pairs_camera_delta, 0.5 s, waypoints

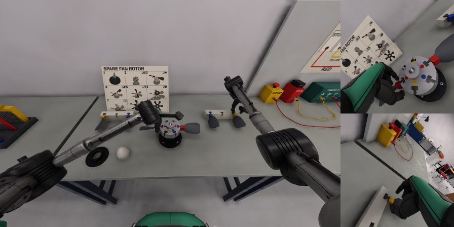R 403 -10 682, 0 73 68, 100 -1 1, 19, tips 15 23 124, 15 71 126, 6 43 74, -10 41 65, -21 39 59. L -63 67 571, -5 72 69, -1 69 -72, 19, tips 15 -23 124, 15 -71 125, 7 -43 74, -10 -40 66, -22 -39 59. Base. Head 0 39. Camera 536, 0 -73 -69

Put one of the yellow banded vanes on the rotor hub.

R: position x=+0 y=+0 z=+0 grip=-1 thumb thumb_x=+1 thumb_y=+0 thumb_z=+0 index index_x=-1 index_y=+0 index_z=-1 middle middle_x=+0 middle_y=+0 middle_z=+1 ring ring_x=+0 ring_y=+0 ring_z=+0 little little_x=+0 little_y=+0 little_z=+0 | L: position x=-16 y=-31 z=-22 rotation rx=+0.1 ry=-2.1 rz=-2.1 thumb thumb_x=+0 thumb_y=+0 thumb_z=+0 index index_x=+0 index_y=+0 index_z=+0 middle middle_x=+0 middle_y=+0 middle_z=+0 ring ring_x=+0 ring_y=+0 ring_z=+0 little little_x=+1 little_y=-1 little_z=+0 | base forward=+0 left=+0 turn_left=+0.0
